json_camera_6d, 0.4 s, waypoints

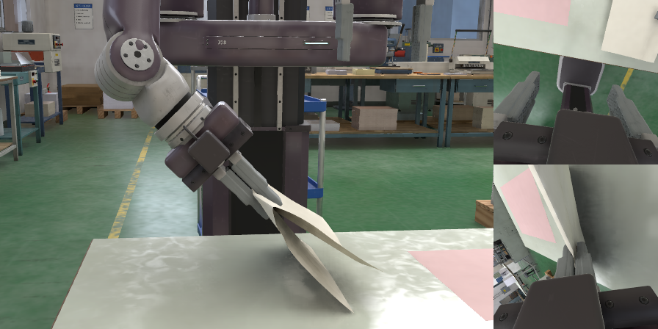R 24 45 691, 70 69 18, -71 69 10, 6. L 183 -152 791, -1 98 20, -99 1 -11, 94. Camera 1073, 1 -98 -20
{"right": {"position": [0.024, 0.045, 0.691], "rotation": [0.053, 0.195, -0.979, -0.713, 0.694, 0.100], "gripper": 0.006}, "left": {"position": [0.183, -0.152, 0.791], "rotation": [0.109, 0.196, -0.974, -0.994, 0.014, -0.109], "gripper": 0.094}}

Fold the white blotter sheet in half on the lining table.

{"right": {"position": [-0.021, 0.090, 0.699], "rotation": [0.048, 0.191, -0.980, -0.716, 0.691, 0.100], "gripper": 0.000}, "left": {"position": [0.182, -0.152, 0.792], "rotation": [0.109, 0.196, -0.975, -0.994, 0.014, -0.109], "gripper": 0.094}}
